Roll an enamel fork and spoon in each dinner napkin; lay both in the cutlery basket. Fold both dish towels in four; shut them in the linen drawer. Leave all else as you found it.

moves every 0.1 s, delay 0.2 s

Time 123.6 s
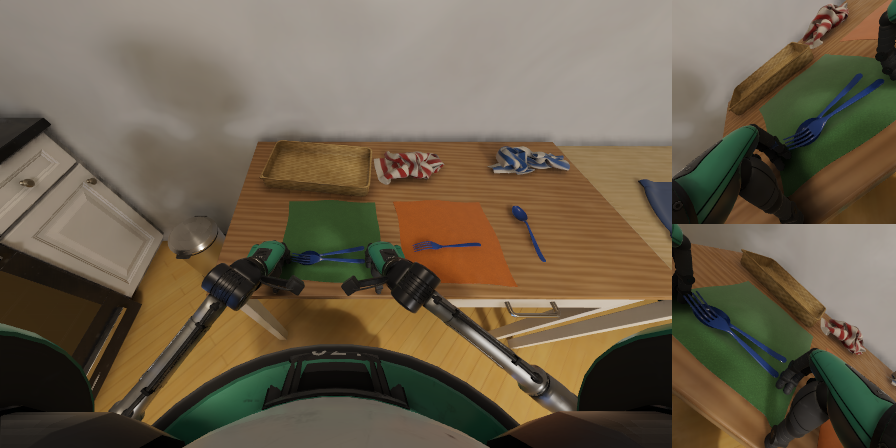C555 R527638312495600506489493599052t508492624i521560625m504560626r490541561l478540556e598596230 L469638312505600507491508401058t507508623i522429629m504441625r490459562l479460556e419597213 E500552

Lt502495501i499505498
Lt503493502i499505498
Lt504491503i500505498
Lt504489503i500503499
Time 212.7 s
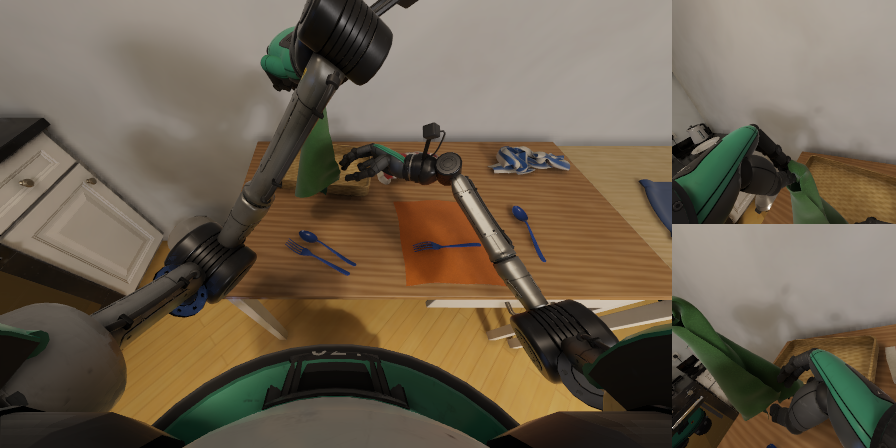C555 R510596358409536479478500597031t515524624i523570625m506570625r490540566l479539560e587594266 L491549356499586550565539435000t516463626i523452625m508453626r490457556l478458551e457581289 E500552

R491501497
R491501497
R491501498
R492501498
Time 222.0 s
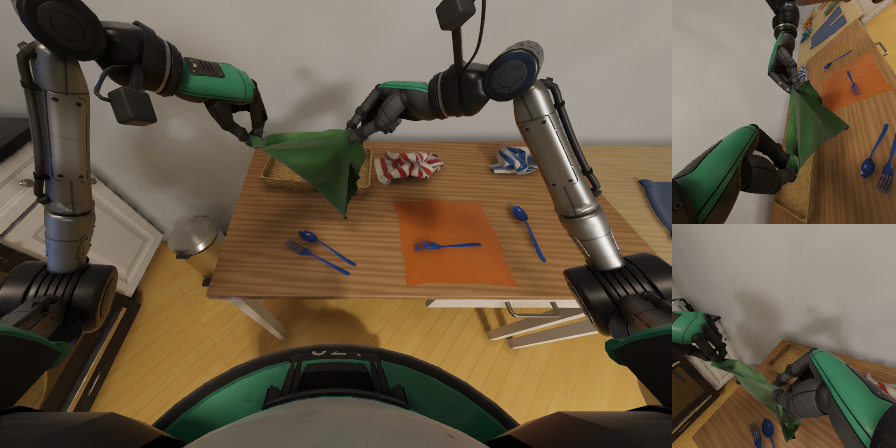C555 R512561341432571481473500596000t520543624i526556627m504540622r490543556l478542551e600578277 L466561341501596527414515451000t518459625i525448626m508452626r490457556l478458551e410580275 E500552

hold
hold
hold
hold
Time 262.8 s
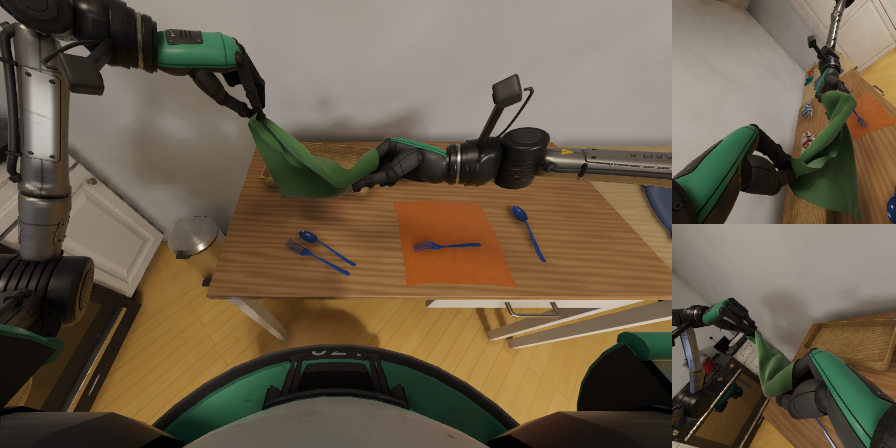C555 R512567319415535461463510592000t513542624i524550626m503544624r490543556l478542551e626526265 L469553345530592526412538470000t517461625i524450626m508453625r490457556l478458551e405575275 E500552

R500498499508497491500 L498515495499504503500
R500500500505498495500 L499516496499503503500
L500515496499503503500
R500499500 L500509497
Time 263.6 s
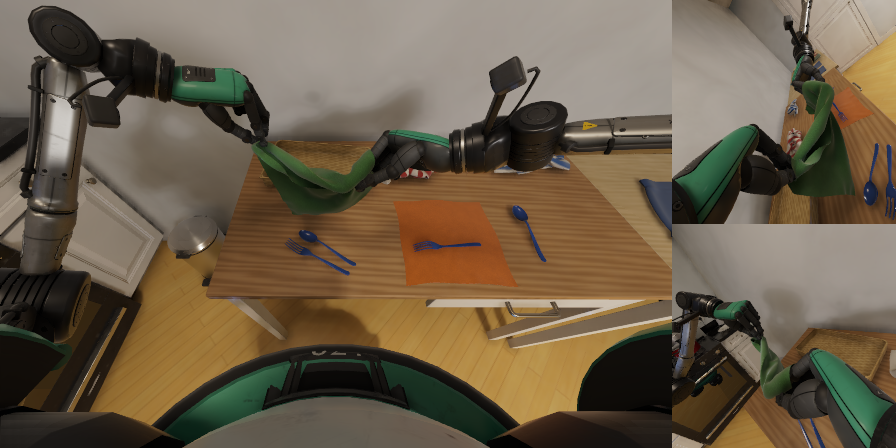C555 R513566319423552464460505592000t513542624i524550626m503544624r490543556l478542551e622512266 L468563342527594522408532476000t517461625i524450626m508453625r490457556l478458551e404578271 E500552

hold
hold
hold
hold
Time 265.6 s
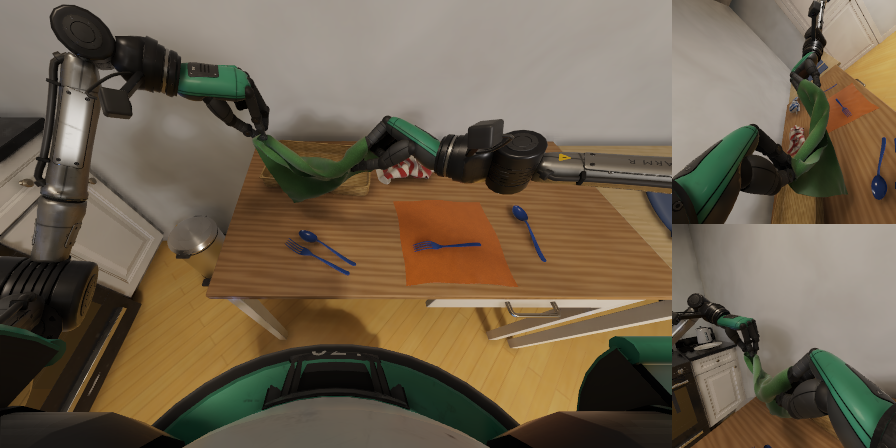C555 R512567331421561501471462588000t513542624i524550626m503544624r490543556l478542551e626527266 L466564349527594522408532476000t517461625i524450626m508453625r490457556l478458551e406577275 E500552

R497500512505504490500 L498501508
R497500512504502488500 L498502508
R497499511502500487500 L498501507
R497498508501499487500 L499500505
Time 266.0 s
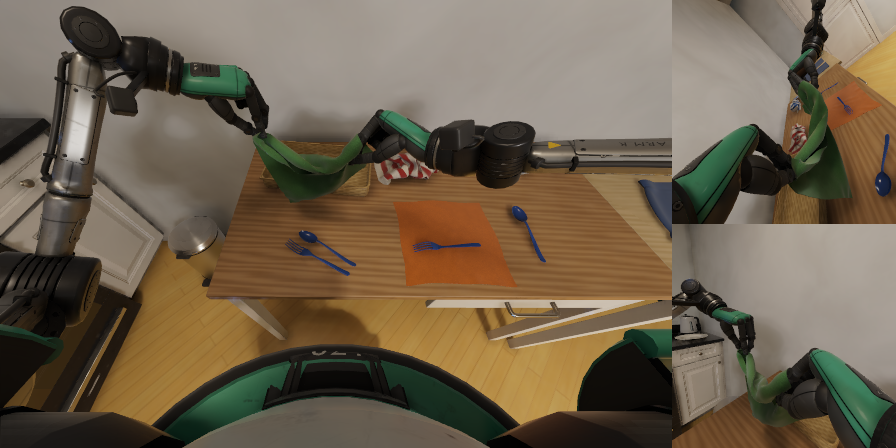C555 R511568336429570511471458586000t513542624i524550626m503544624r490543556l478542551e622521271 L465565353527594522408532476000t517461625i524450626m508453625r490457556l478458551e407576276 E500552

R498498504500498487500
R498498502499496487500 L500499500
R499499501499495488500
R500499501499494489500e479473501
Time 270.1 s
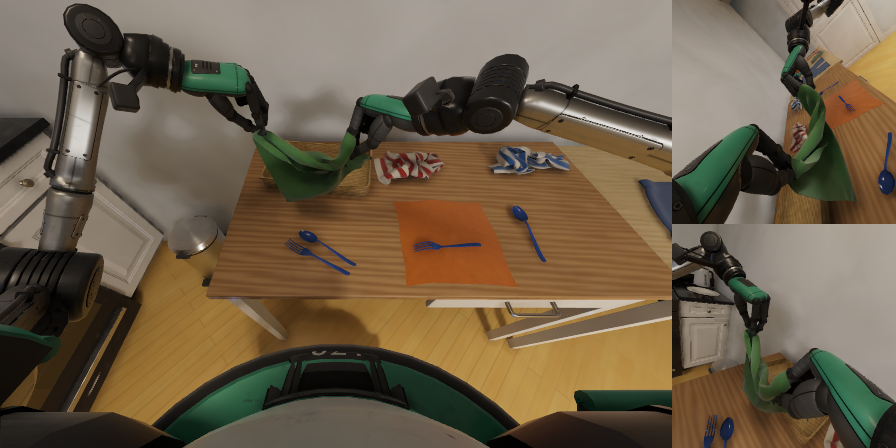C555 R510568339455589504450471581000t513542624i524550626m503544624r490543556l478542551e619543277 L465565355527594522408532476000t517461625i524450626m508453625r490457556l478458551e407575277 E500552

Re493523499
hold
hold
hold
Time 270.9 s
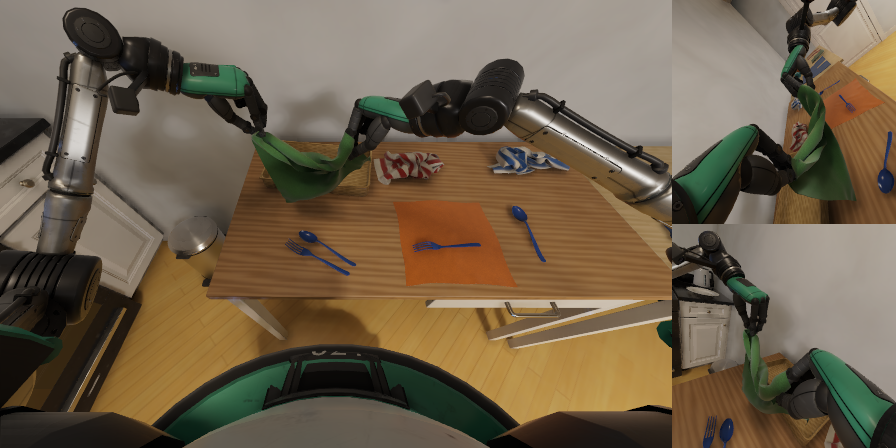C555 R509569340455589504450471581000t513542624i524550626m503544624r490543556l478542551e615556277 L463566354526594522409532474000t517461625i524450626m508453625r490457556l478458551e407576277 E500552

R484512506 L484511496499496500500
R486511506 L485511495499496500500
R487511507 L485512495500496500500
R487511507 L484512495500496500500
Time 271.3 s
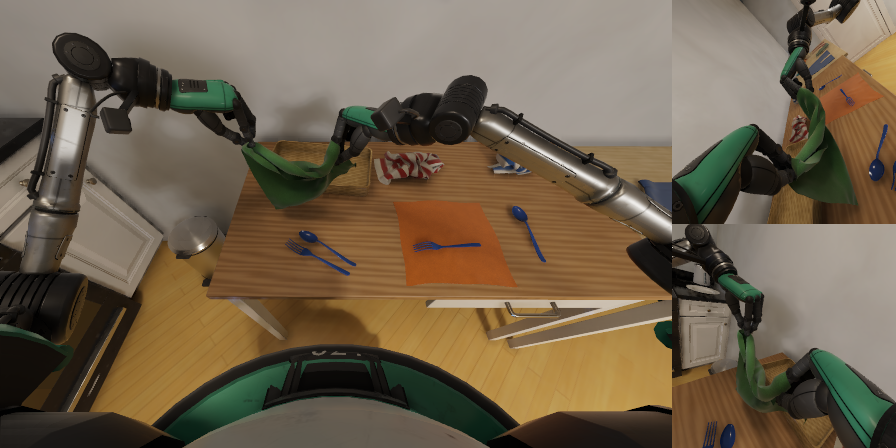C555 R503574343455589504450471581000t513542624i524550626m503544624r490543556l478542551e610560281 L457571352525594523410532469000t517461625i524450626m508453625r490457556l478458551e404578270 E500552

R487511507 L484512495500496500500
R488511506 L485512495499496501500
R489512506 L487512495499497500500
R491512505 L489512495500497500500
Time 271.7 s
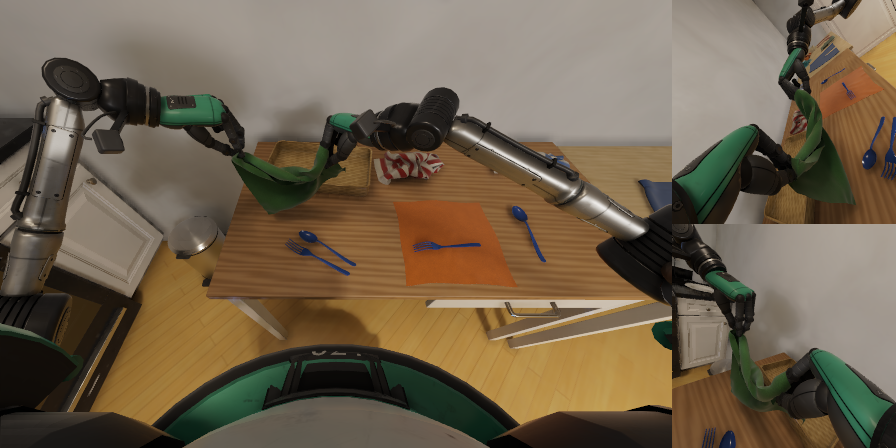C555 R497579346455589504450471581000t513542624i524550626m503544624r490543556l478542551e605563284 L450576350524594524412532464000t517461625i524450626m508453625r490457556l478458551e401580264 E500552

R494512505 L490512496500497500500
R495512504 L491513496500497500500
R495512504 L491512496500497500500
R494512504 L492512496500497500500
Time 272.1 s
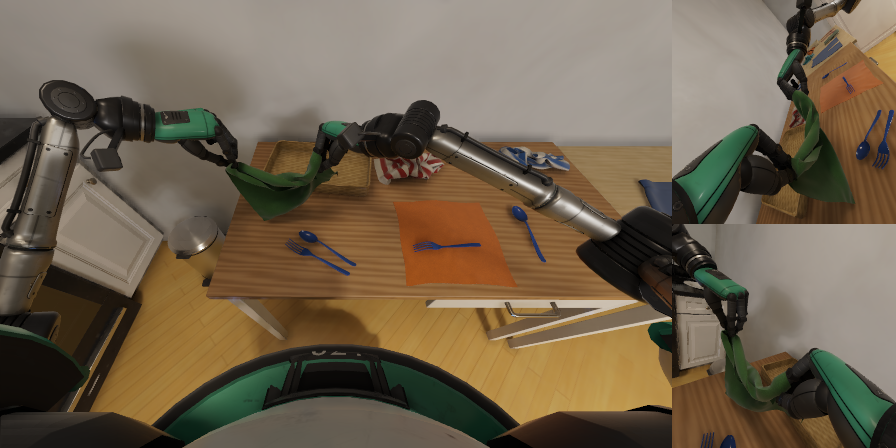C555 R494584348455589504450471581000t513542624i524550626m503544624r490543556l478542551e601566286 L446581349523594525414532460000t517461625i524450626m508453625r490457556l478458551e399582258 E500552

R495512504 L493512497500497500500
R497513503 L494513498500497499500
R501513503 L497513501499497500500
R504514502 L501513504499497501500
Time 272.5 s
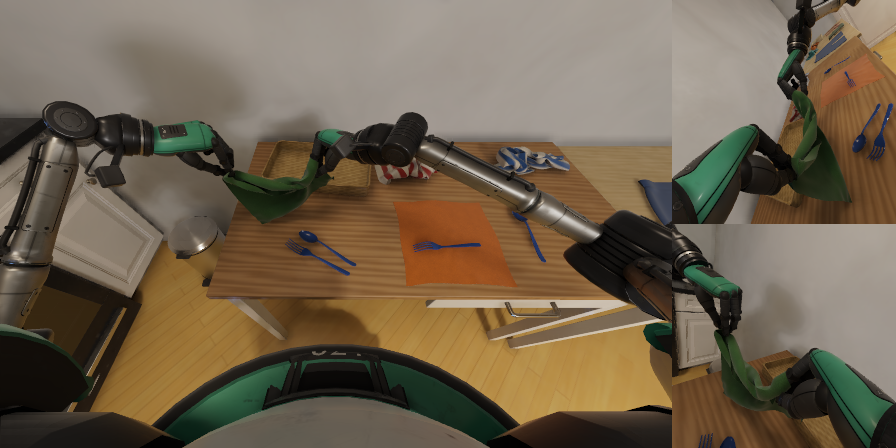C555 R492589349455589504450471581000t513542624i524550626m503544624r490543556l478542551e599568286 L443587347522594526416532456000t517461625i524450626m508453625r490457556l478458551e398583253 E500552

R506515502 L504514508499497501500
R507515502 L506514510499496501500
R508515503 L506514511499496502500
R508515502 L506514511499497502500
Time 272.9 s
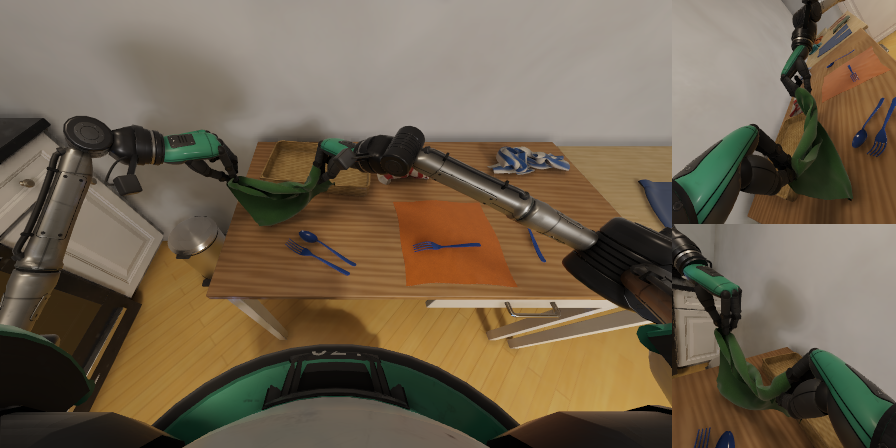C555 R493595350455589504450470581000t513542624i524550626m503544624r490543556l478542551e599570285 L443592349521594526418531452000t517461625i524450626m508453625r490457556l478458551e399585252 E500552

R507515501 L506514510500497501500
R507514501 L507514511500497501500
R507514501 L508514511499497501500
R508514501 L509514512499497501500
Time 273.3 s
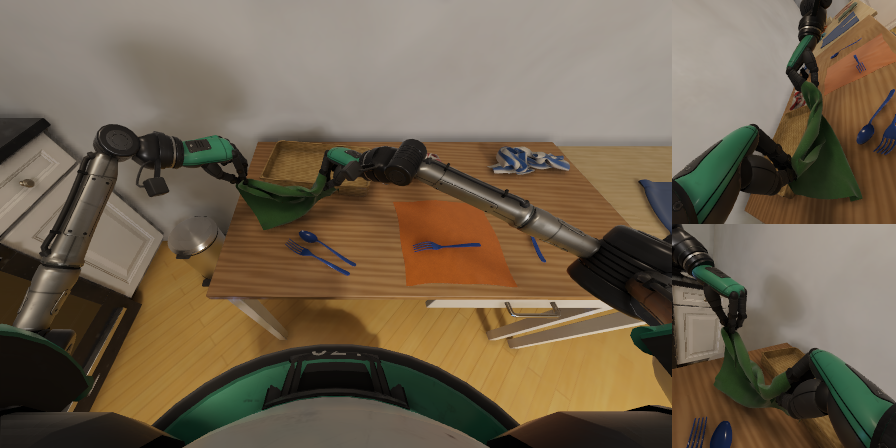C555 R496601351455589504450471581000t513542624i524550626m503544624r490543556l478542551e601571283 L445598354518595526420529448000t517461625i524450626m508453625r490457556l478458551e402586254 E500552

R508515500 L509514512500496500500
R508515500 L509515512500496500500
R508515499 L509514512500497501500
R508515499e505499496 L509513512499497501500
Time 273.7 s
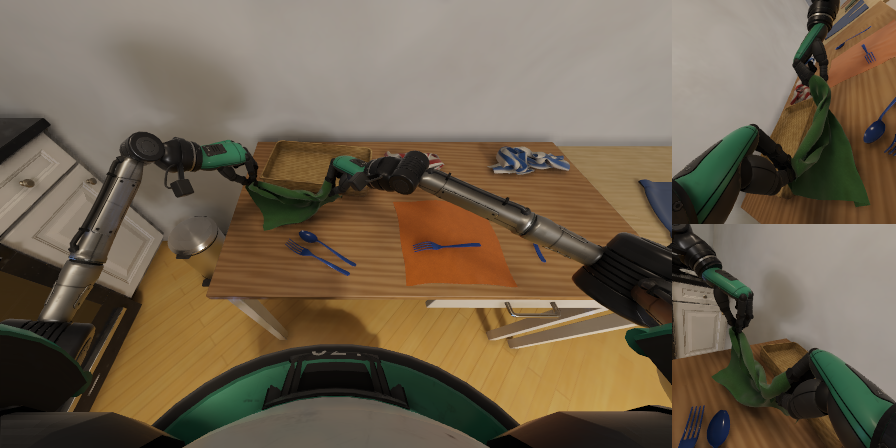C555 R499607352455589504450471581000t513542624i524550626m503544624r490543556l478542551e602572281 L449605359516595525422528444000t517461625i524450626m508453625r490457556l478458551e405588257 E500552

R508515499 L510513512499497501500
R508513499 L510513511500497501500
R505508499 L507509506500498500500
hold
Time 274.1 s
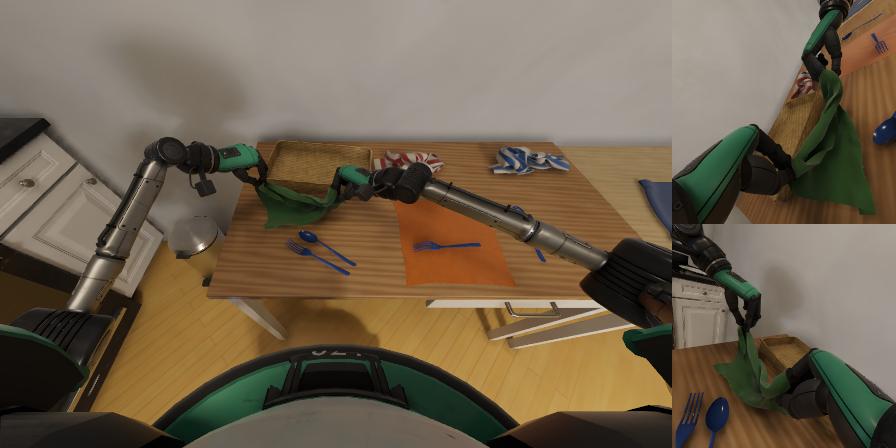C555 R502614351455589504450470581000t513542624i524550626m503544624r490543556l478542551e604572279 L453610364514596524424526440000t517461625i524450626m508453625r490457556l478458551e409589260 E500552

R500500500
hold
hold
hold
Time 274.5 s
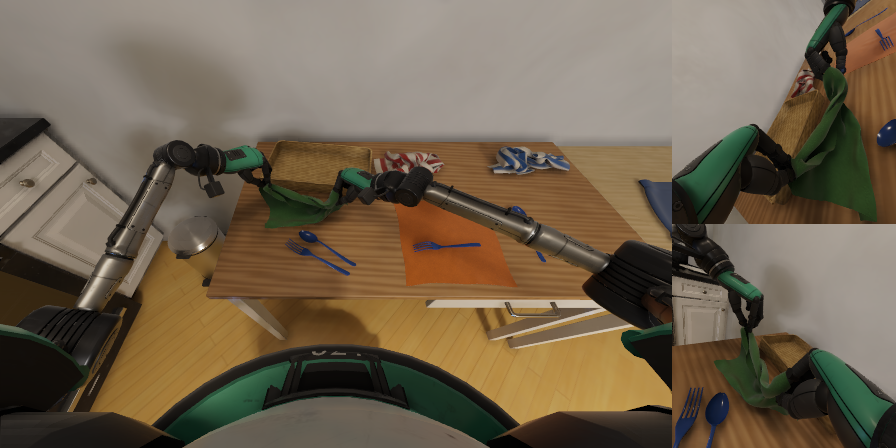C555 R503615351455589504450471581000t513542624i524550626m503544624r490543556l478542551e604572278 L454612365513596525425526439000t517461625i524450626m508453625r490457556l478458551e411590261 E500552

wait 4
R501505503500506500500 L502505504
R503511506500512500500 L504510507
R504515507500515500500 L505512509
R505514508500515500500 L505512509
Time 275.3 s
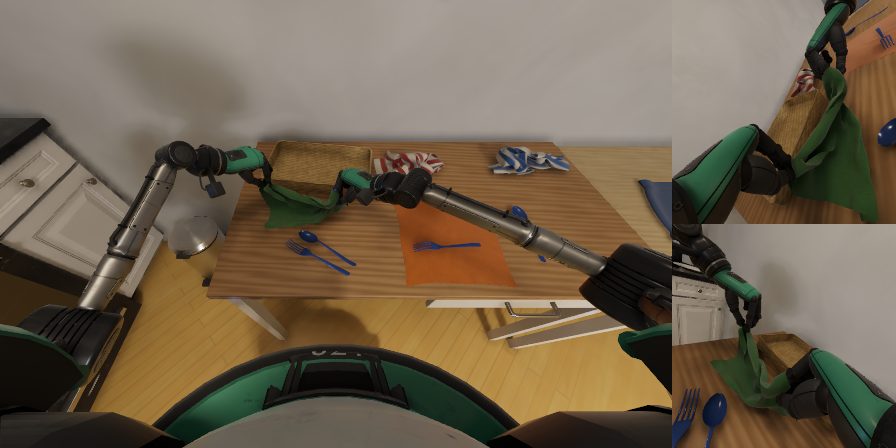C555 R504617352455589507454471584000t513542624i524550626m503544624r490543556l478542551e604574278 L454614366513596524425526439000t517461625i524450626m508453625r490457556l478458551e411590261 E500552

R505514508500515500500 L506512509
R505514508500515499500 L506512509
R505514507501515499500 L506512509
R505514507501515500500 L506512508
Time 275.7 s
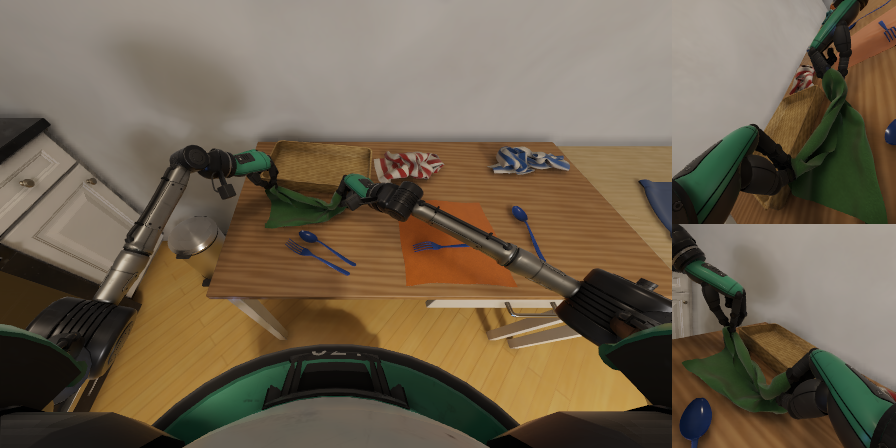C555 R506622356457589516473471592000t513542624i524550626m503544624r490543556l478542551e599583272 L456619370513596524425526439000t517461625i524450626m508453625r490457556l478458551e414590264 E500552

R505515507500515500500 L507511508
R504513506500514500500 L506510509
R502508504500509499500 L505507505
L501503502
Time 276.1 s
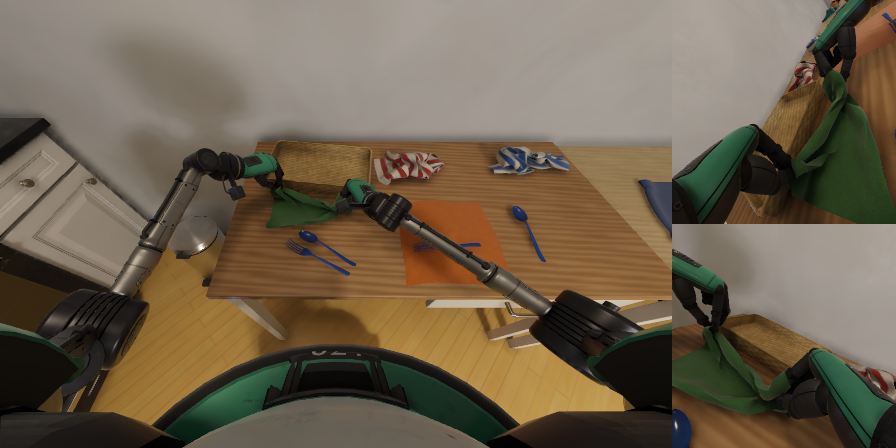C555 R508628359462589524492471595000t513542624i524550626m503544624r490543556l478542551e593591267 L459623373514596524425526439000t517461625i524450626m508453625r490457556l478458551e417591267 E500552

R500500500501501500500 L500500500
hold
hold
hold
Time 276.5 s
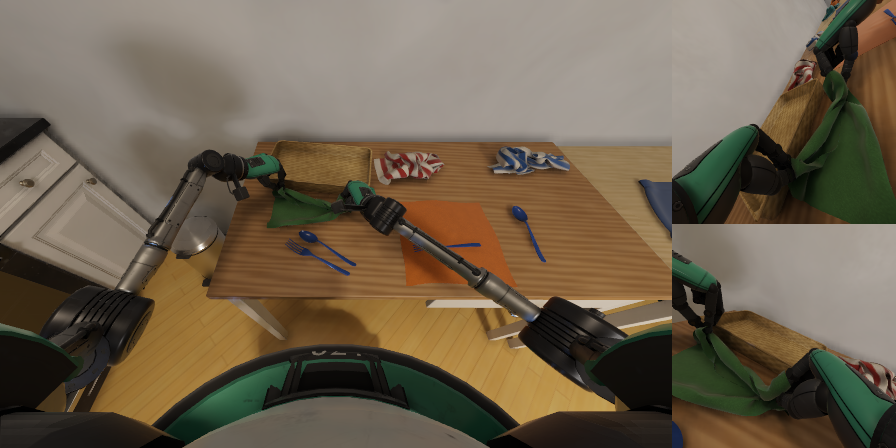C555 R508630360463589527498470596000t513542624i524550626m503544624r490543556l478542551e589593265 L460625375513596525425526439000t517461625i524450626m508453625r490457556l478458551e419591268 E500552

hold
Rt504512495i497492497m502496498r500499501 Lt499484494i497508497m498505497
Rt503497499i500506501m503510501r500498503l500499501 Lt498500498i500494501m500491500r500502504l501502502
Rt502479501i502521501m503526502r500499505l501498506 Lt498517499i502479500m500476501r500503508l500501504
Rt502474501i500523500m501528502r500498506l500498505 Lt498523500i501475501m500474501r500502506l501502505
Rt500477501i500522498m501521500r500499504 Lt499522500i500479499m499478500l500501504
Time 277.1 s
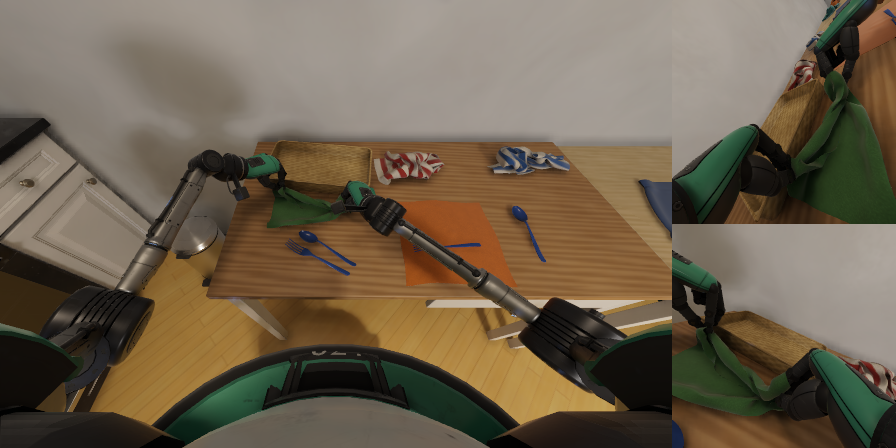C555 R508630360463589527498470595000t514541623i524552626m505549624r490542558l478541552e589594265 L460625374513596525425526439000t516462624i524448626m507450625r490458558l479459552e419591268 E500552

Rt500489500i499513498m500512499r500500502l500500502 Lt500511500i498488498m499488499r500500502l500500502
Rr500500502 Li499495499r500500502l500500502
Ri499502500r500500502l501500502 Lm500498500r500500502
Rr500500502 Lr500500502l500500502
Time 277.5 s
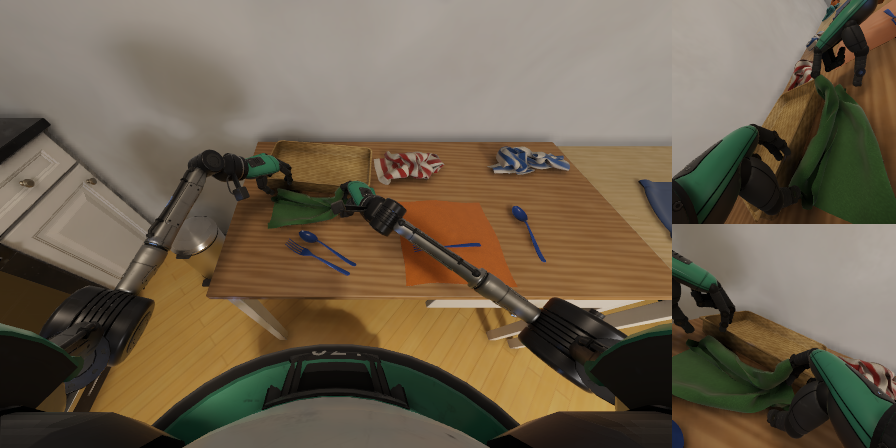C555 R508630360463589527498470595046t515516625i524577625m506576625r490541563l478539557e589594265 L460625374513596525425526439045t515484624i524424626m506423625r490460564l478460557e419591268 E500552

Rr500500502l500500502
Rl500500501
Rr500499501 Ll501500501
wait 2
R501492500 L499494499
R501484500e507494506 L498488497
R502479500e508492507 L498485497
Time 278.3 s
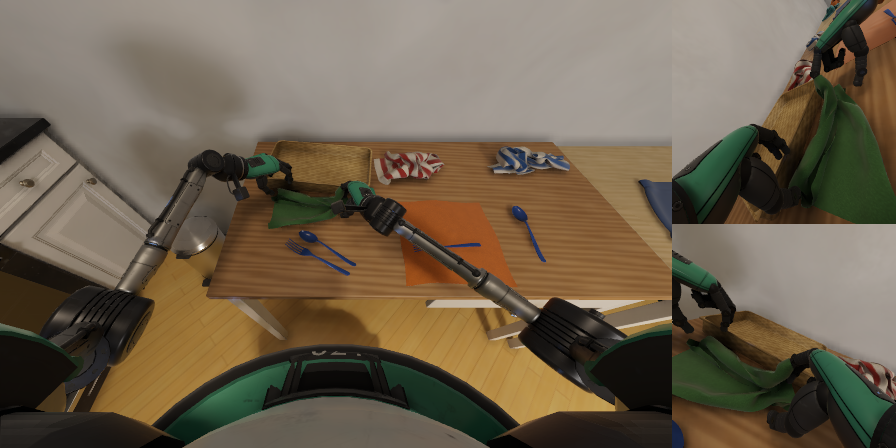C555 R508630360463589527498470595048t515515625i524578625m506578625r490540566l478539559e589594265 L460625374513596525425526439047t515484624i524422626m506422625r490460566l479460559e419591268 E500552

R502479500e507493506 L498485497
R503480500e505494505 L498485498
R503481501e505495505 L497486497
R503480501e504495505 L498485497
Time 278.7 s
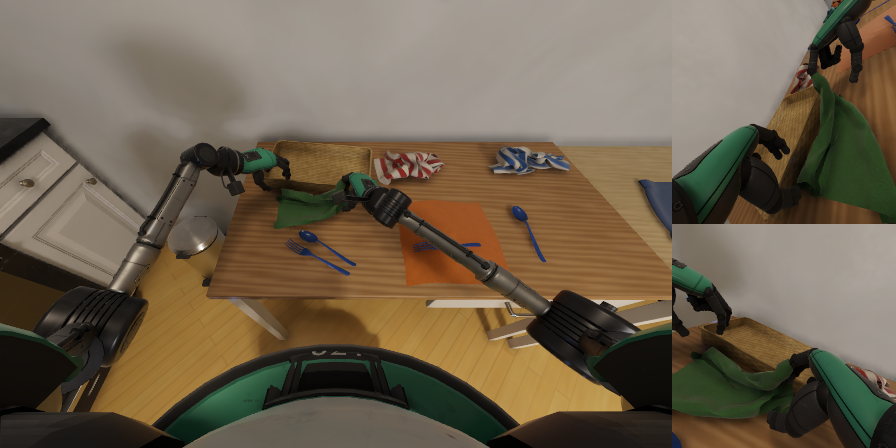C555 R509621360463589527498470595048t515516625i523578625m506578625r490540566l478539559e592591267 L459619373513596525425526439047t515484624i524422626m506422625r490460566l479460559e417590268 E500552

R502480500 L497485497
R502480500 L498485498
R502482500 L498486498
R502488500 L499490499
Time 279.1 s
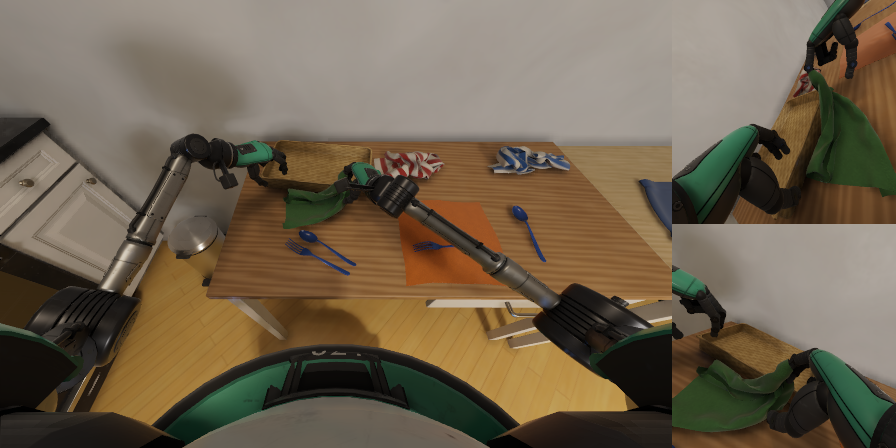C555 R510613360463589527498470595048t515516625i523578625m506578625r490540566l478539559e594589269 L458613372513596525425526439047t515484624i524422626m506422625r490460566l479460559e415589268 E500552

hold
hold
hold
hold
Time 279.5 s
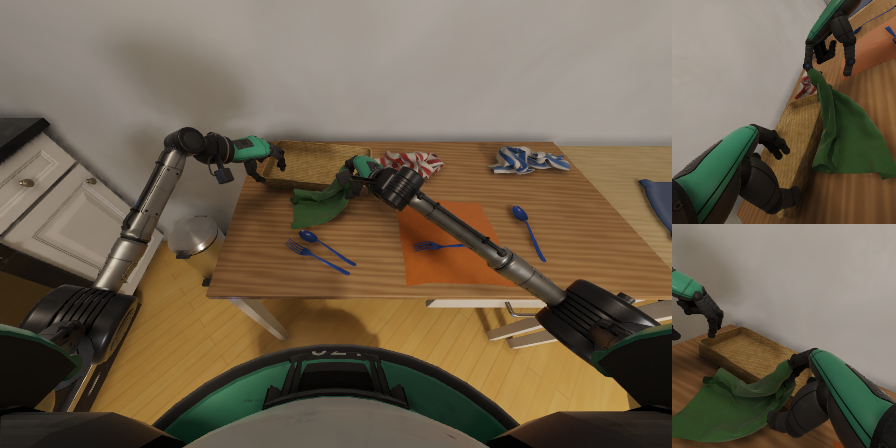C555 R511609360463589527498470595048t515516625i523578625m506578625r490540566l478539559e595588270 L457610372513596525425526439047t515484624i524422626m506422625r490460566l479460559e414588268 E500552

R505505496498500495500
R510510493496500490500
R512513491495500487500
R512514491495500487500
R512514491495501486500
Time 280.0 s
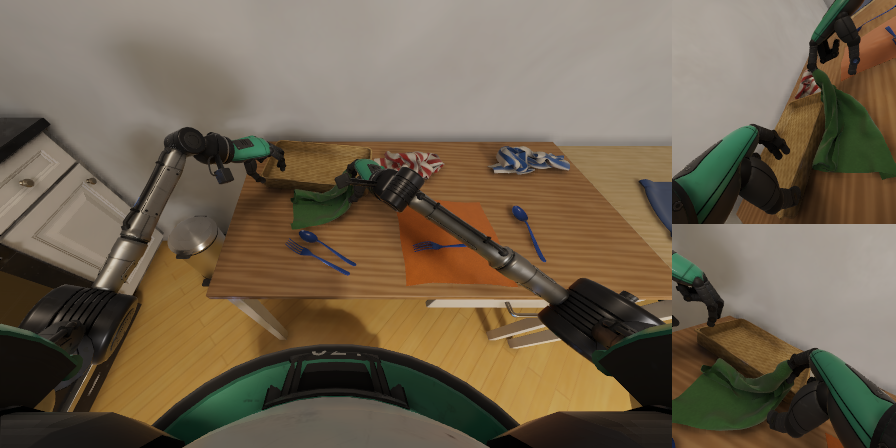C555 R514612358471593524495474596048t515516625i523578625m506578625r490540566l478539559e595587270 L457610372513596525425526439047t515484624i524422626m506422625r490460566l479460559e414588268 E500552

R511514491495501486500
R511513491495501487500
R510513492495500488500
R507508495496500492500
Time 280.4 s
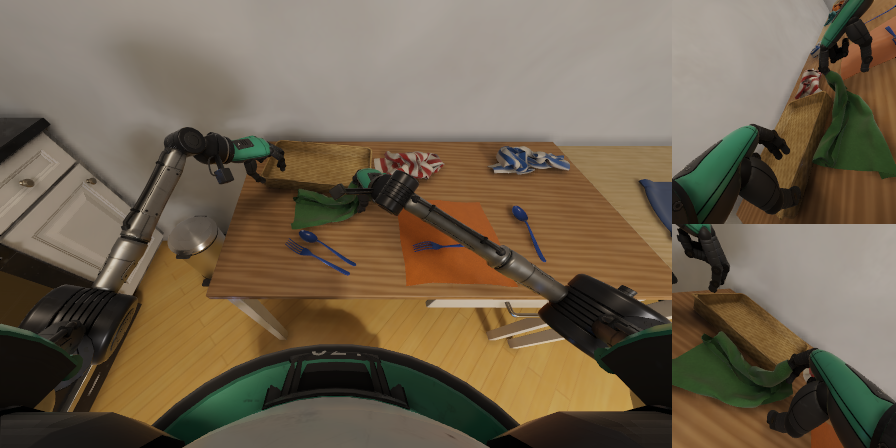C555 R519618354490598518492481598048t515516625i523578625m506578625r490540566l478539559e595586272 L457610372513596525425526439047t515484624i524422626m506422625r490460566l479460559e414588268 E500552

R502503498
hold
hold
hold
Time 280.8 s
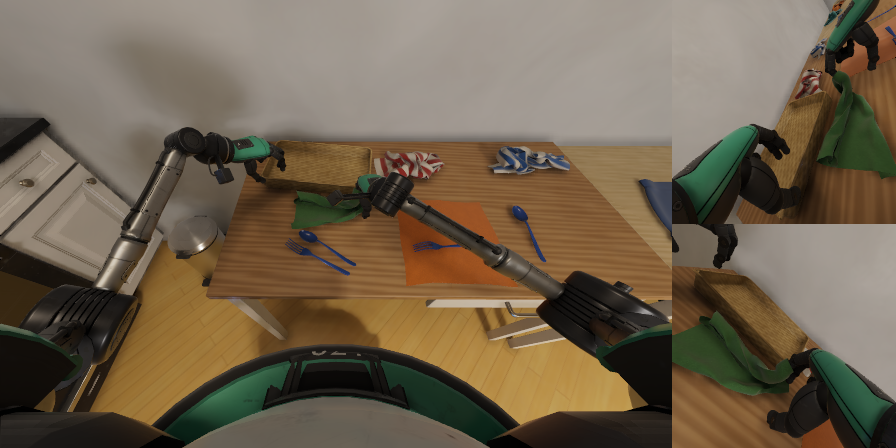C555 R522621353499599513491487599048t515516625i523578625m506578625r490540566l478539559e595586273 L457610372513596525425526439047t515484624i524422626m506422625r490460566l479460559e414588268 E500552

Ri498508500m498496501
Ri498506500
Ri497505500m498493498
Ri498502501m500493498
Rm501493498
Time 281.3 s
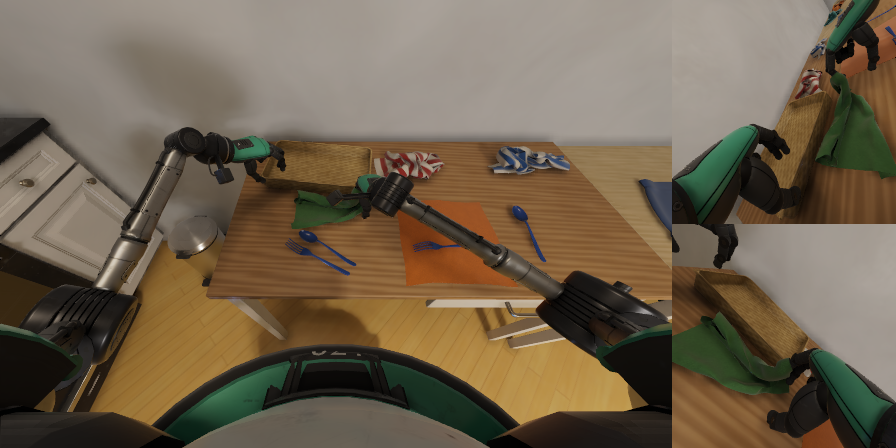C555 R522621353499599513491487599049t515516625i522583625m504575626r490540566l478539559e595586273 L457610372513596525425526439047t515484624i524422626m506422625r490460566l479460559e414588268 E500552

Ri500502501m501493498
Ri500504500m500493497
Ri500504500m500493497
Ri500504500m500493497
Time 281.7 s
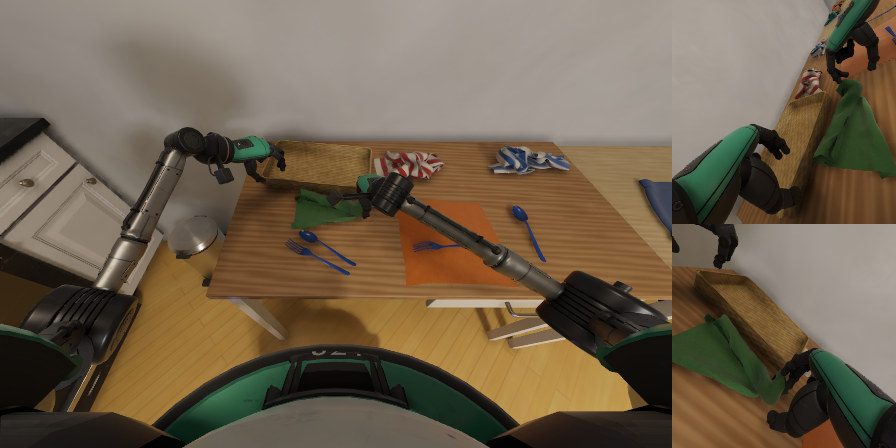C555 R522621353499599513491487599046t515515625i520586626m505567623r490540566l478539559e595586273 L457610372513596525425526439047t515484624i524422626m506422625r490460566l479460559e414588268 E500552

Ri500503500m500493497
Ri500503500m500494497
Ri500503500m500494496
Rm500494496
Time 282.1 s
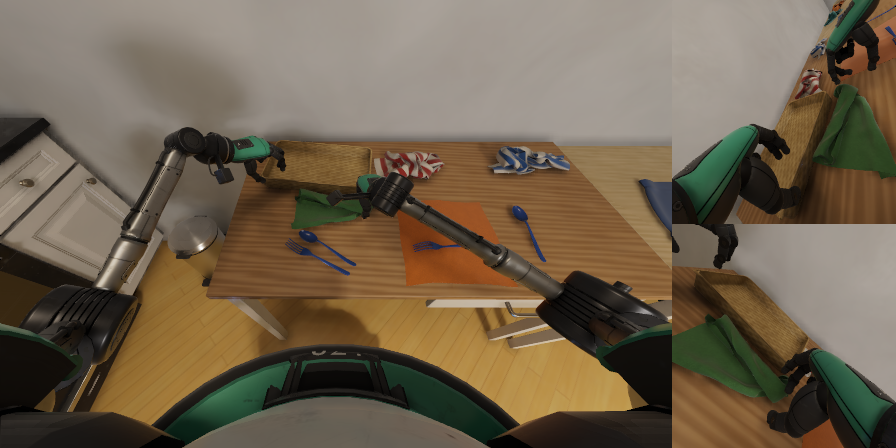C555 R522621353499599513491487599044t515515625i520591627m505558619r490540566l478539559e595586273 L457610372513596525425526439047t515484624i524422626m506422625r490460566l479460559e414588268 E500552

Ri500502500m500494496
Ri500502500m500494496
R501499500500499500500i500502500m500494496 L499499498
R507496499500494500500i500503500m501495496 L497496491499502501500
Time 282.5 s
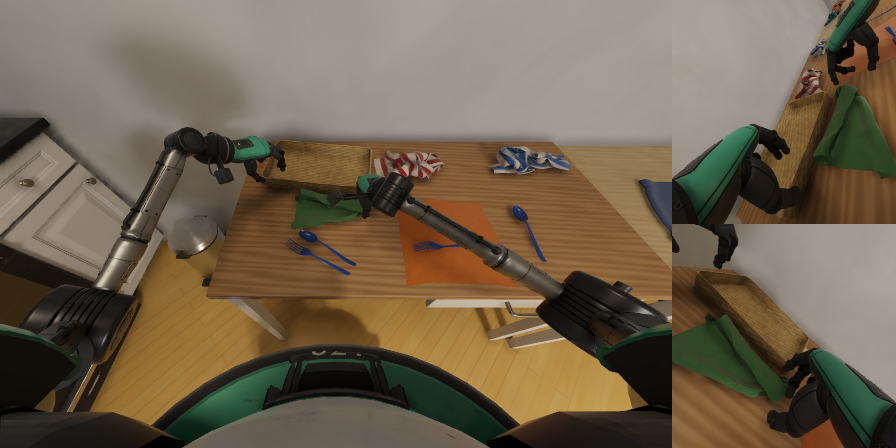C555 R522621353499599513491487599042t515516625i520594627m505550615r490540566l478539559e595586273 L457610372513596525425526439047t515484624i524422626m506422625r490460566l479460559e414588268 E500552

R513493498499488499500i500503500m501495496 L495493483498504502500
R517492497498484499500i500504499m501495495e526481496 L495490478498506502500
R517491497498483500500i501506498m501495495e526479496 L494490476498506502500
R517491497499483500500m501495495e524479495 L493490475497506502500
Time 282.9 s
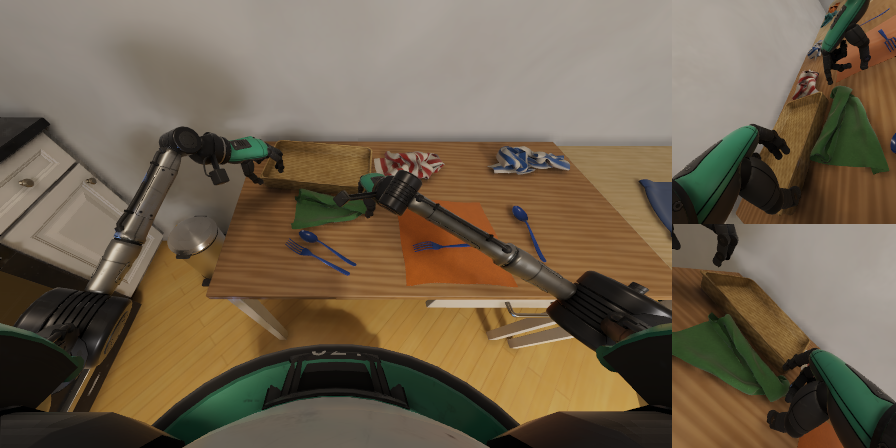C555 R524620352499599513483487598040t515516625i520598626m505544610r490540566l478539559e599584272 L456608368513596523423524441047t515484624i524422626m506422625r490460566l479460559e412588266 E500552

R516492497499484500500i500504499m500495495 L493490475497506502500
R516491498498484500500i500504499m500496495 L493490476497506502500
R516491498498484499500i500504499m500496495 L493490476497506502500e491498491
R517491497498484499500i500505499m499496495 L492491476497506502500
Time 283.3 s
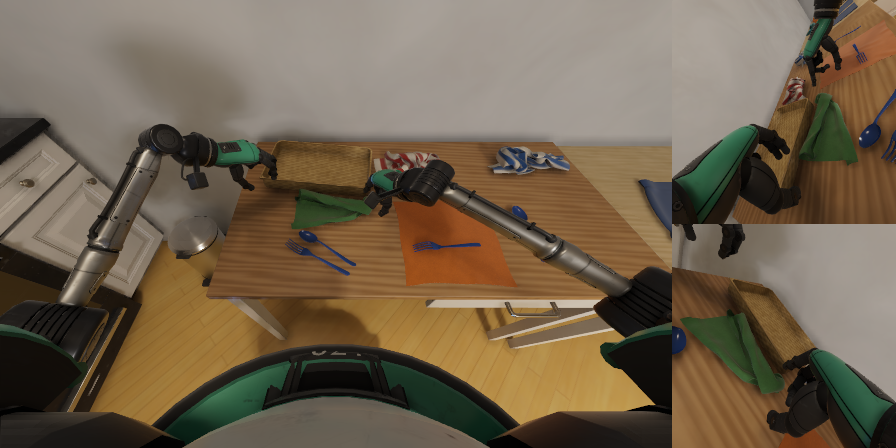C555 R531617351497599510460489591038t515515625i521600626m506537603r490540566l478539559e609575270 L453605358511597519418520447047t515484624i524422626m506422625r490460566l479460559e407587262 E500552

R517492497498484500500m499496495 L493491476497506501500
R516492498498484500500m499496494 L493492476497506502500
R516493498498484499500m500497495 L495494477497506502500
R517496497498483499500m500497495 L496496479497506502500
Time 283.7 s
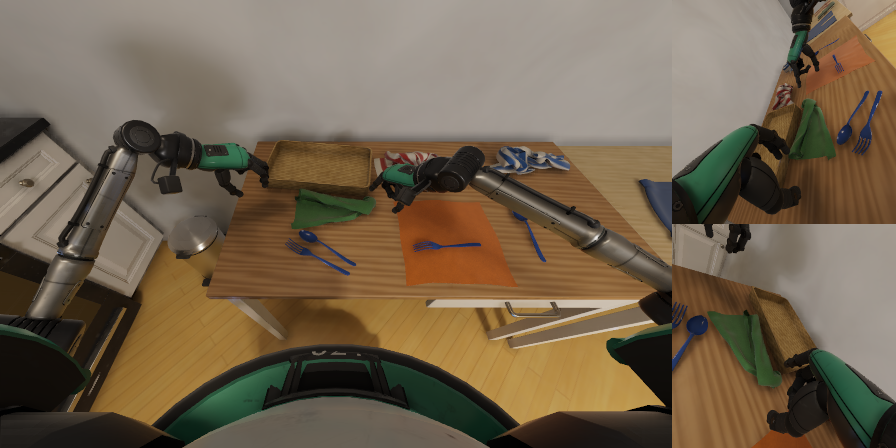C555 R538613350496600507440492580038t515515625i521604625m505532597r490540566l478539559e615568268 L451601348510598515413516454047t515484624i524422626m506422625r490460566l479460559e402585257 E500552

R518498498499482499500m500497495 L498498480497507501500
R518500498499481499500m500497495 L500499481497507501500
R519501498499481498500m500499496 L501501481497506501500
R518502499499482498500m500500497 L501502482498506501500
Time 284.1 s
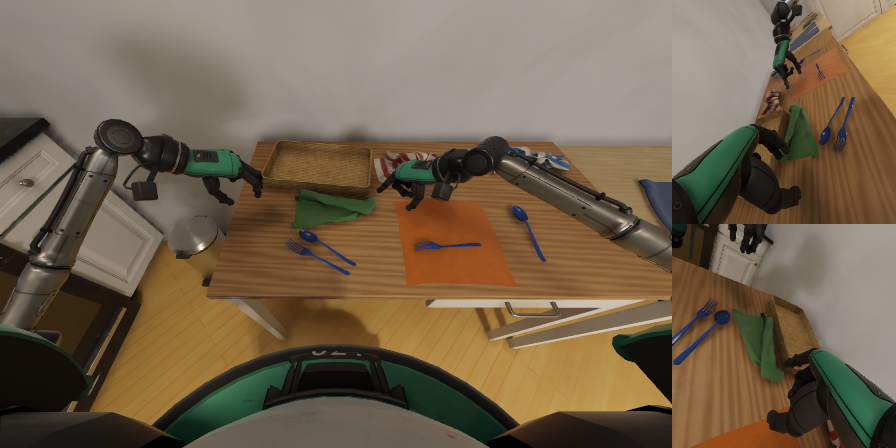C555 R545612349496600504423494563036t515516625i521604625m505528590r490540566l478539559e618563267 L449599339509599511409513461047t515484624i524422626m506422625r490460566l479460559e399583253 E500552

R518502499499482499500m500500498 L501503482498506501500
R518502499499482499500m500500498 L501502482498506501500
R519502500499481498500m500500498 L500501482498506501500
R518501500499481498500m500501498 L500501482498506501500
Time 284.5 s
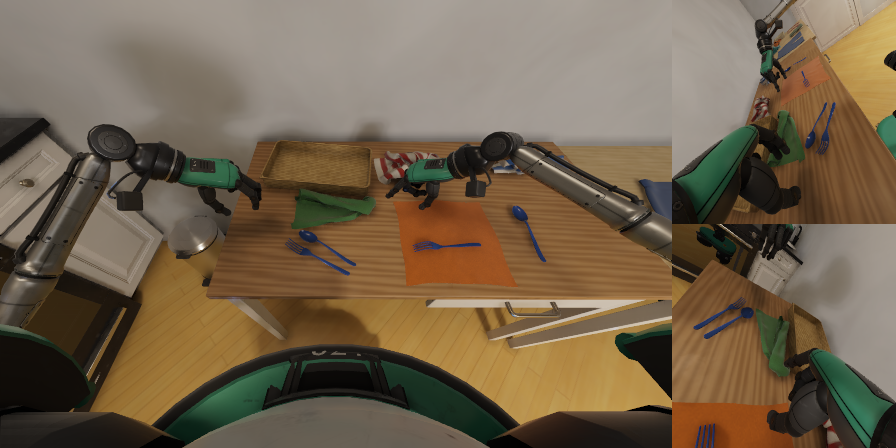C555 R552612348497600502409497541035t515516625i521604625m505527586r490540566l478539559e618562268 L449600331508599507406510469047t515484624i524422626m506422625r490460566l479460559e397583249 E500552

R518501499499482499500m500501498 L501502481497506501500
R518502499499482499500m500501498 L502502482498506501500
R517503499499483498500m500500498 L502502484498506501500
R510501500500489499500m500501498 L501502490
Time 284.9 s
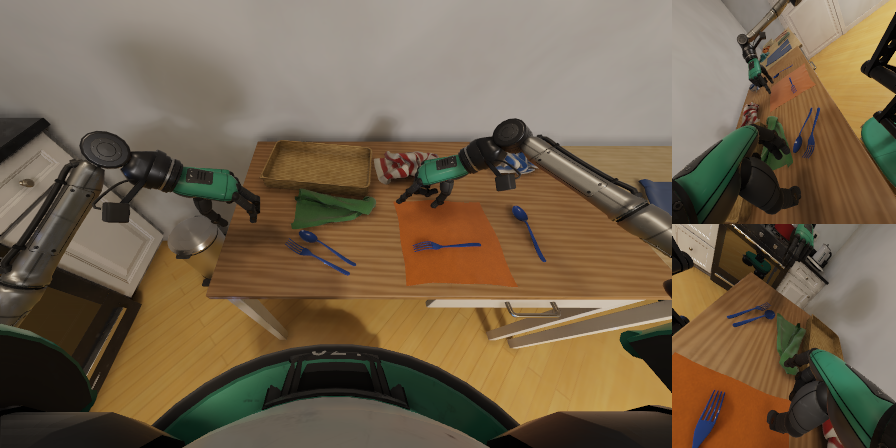C555 R560613348499600501401499516035t515516625i521604625m505528583r490540566l478539559e617563271 L450600323507600504403508477047t515484624i524422626m506422625r490460566l479460559e395582246 E500552

R504500500m500501498 L500501496
Rm500501498
R500500499500500499500m500501498
Rm500501498
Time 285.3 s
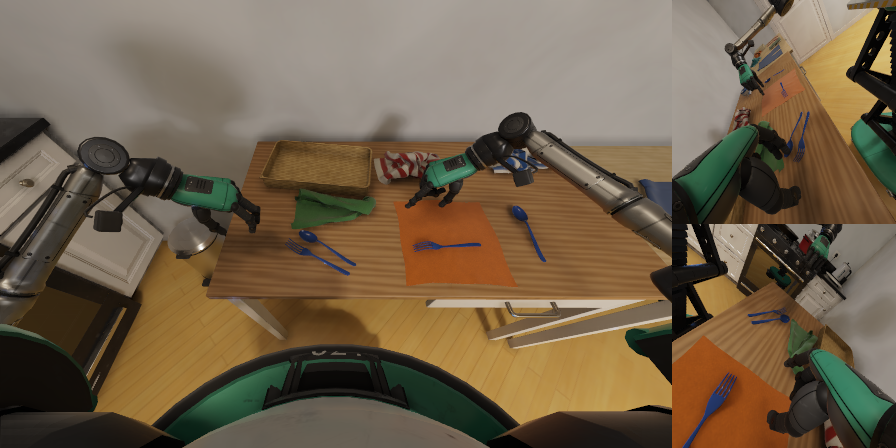C555 R565614348500600500400500499036t515516625i521604625m505529581r490540566l478539559e615563273 L450601319506600502402507482047t515484624i524422626m506422625r490460566l479460559e394581244 E500552

R500500500m500501498
Rm500501498
Rt500497500i499502499
Rt500489501i498502499m501504499
Rt500479500i496502499m501507500
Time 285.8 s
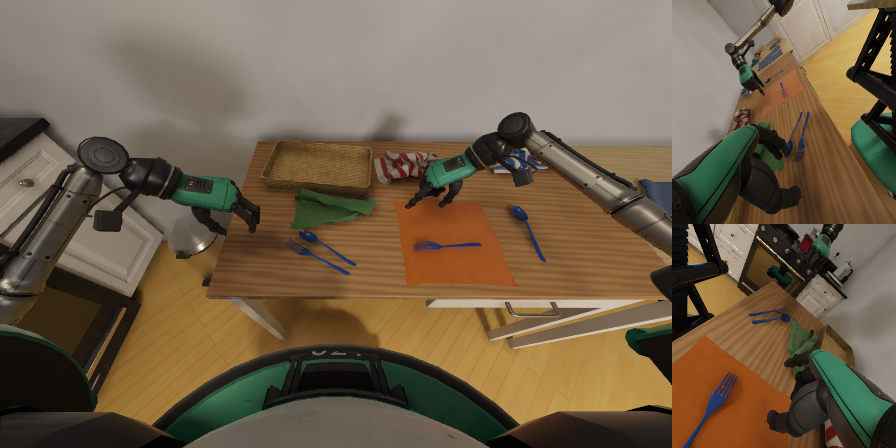C555 R565614348500600500400500499037t515515625i521604625m505530577r490540566l478539559e615563273 L450601319507600501402507482047t515484624i524422626m506422625r490460566l479460559e394581244 E500552

Rt500476498i495502499m501508500
Rm500509499
Rt500491498
Rm500504499
